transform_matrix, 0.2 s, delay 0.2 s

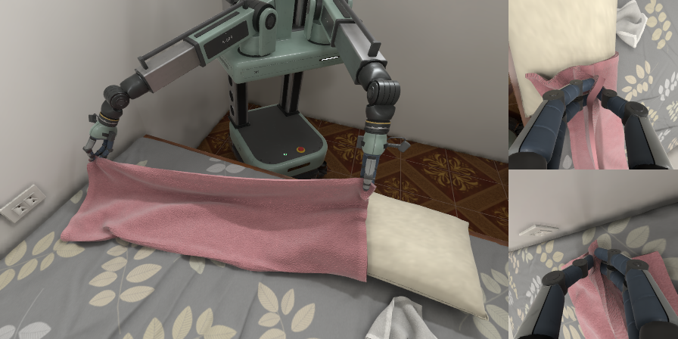R 240 -876 139, 8 -59 -80, -54 65 -54, 0, tips 0 -5 146, 12 10 147, -12 10 148. L 769 -134 233, 41 -18 -90, 59 -70 40, 0, tips 0 10 147, 12 -5 147, -12 -4 146. Camera 1068 -612 775, -63 28 -73, 39 92 1
right matrix: -0.838 -0.539 0.083 0.240 -0.476 0.648 -0.594 -0.876 0.266 -0.538 -0.800 0.139; gripper: 0.000; thumb: 0.000 -0.005 0.146; index: 0.012 0.010 0.147; middle: -0.012 0.010 0.148
left matrix: 0.701 0.586 0.406 0.769 0.690 -0.703 -0.175 -0.134 0.183 0.403 -0.897 0.233; gripper: 0.000; thumb: 0.000 0.010 0.147; index: 0.012 -0.005 0.147; middle: -0.012 -0.004 0.146

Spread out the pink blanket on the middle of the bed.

right matrix: -0.840 -0.538 0.072 0.229 -0.475 0.665 -0.576 -0.865 0.262 -0.518 -0.814 0.120; thumb: 0.000 0.025 0.126; index: 0.012 -0.014 0.135; middle: -0.012 -0.015 0.135
left matrix: 0.706 0.629 0.326 0.760 0.692 -0.710 -0.131 -0.126 0.149 0.318 -0.936 0.215; thumb: 0.000 -0.022 0.127; index: 0.012 0.020 0.133; middle: -0.012 0.018 0.134
